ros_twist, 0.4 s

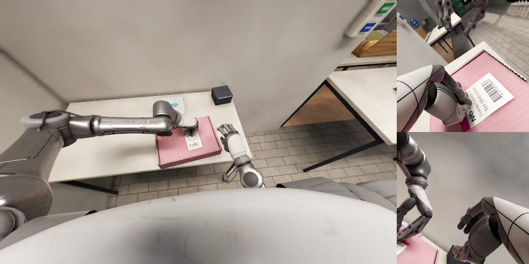R 415 -157 183, 79 15 -59, 59 11 80, 33, tips 15 26 134, 25 76 136, 6 75 135, -11 76 131. L 490 -18 89, 0 -1 -100, -12 99 -1, 0, tips 17 -43 133, 25 -53 135, 7 -53 134, -11 -56 131. Base. Camera 118 -9 724, 51 -7 -86, -13 -99 0

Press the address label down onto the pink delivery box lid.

right_twist: {linear: {x: 0.034, y: -0.152, z: 0.036}, angular: {x: -0.02, y: 0.11, z: 0.10}}
right_gripper: {position: 0.040}
right_thumb: {thumb_x: -0.001, thumb_y: -0.007, thumb_z: 0.000}
right_index: {index_x: 0.000, index_y: 0.006, index_z: 0.000}
right_middle: {middle_x: 0.000, middle_y: 0.008, middle_z: 0.001}
right_ring: {ring_x: -0.001, ring_y: 0.007, ring_z: 0.000}
left_twist: {linear: {x: 0.000, y: 0.000, z: 0.000}, angular: {x: 0.00, y: 0.00, z: 0.00}}
left_gripper: {position: 0.000}
left_thumb: {thumb_x: 0.000, thumb_y: 0.000, thumb_z: 0.000}
left_index: {index_x: 0.000, index_y: 0.000, index_z: 0.000}
left_middle: {middle_x: 0.000, middle_y: 0.000, middle_z: 0.000}
left_ring: {ring_x: 0.000, ring_y: 0.000, ring_z: 0.000}
cmd_vel: {linear: {x: 0.000, y: 0.000}, angular: {z: 0.000}}
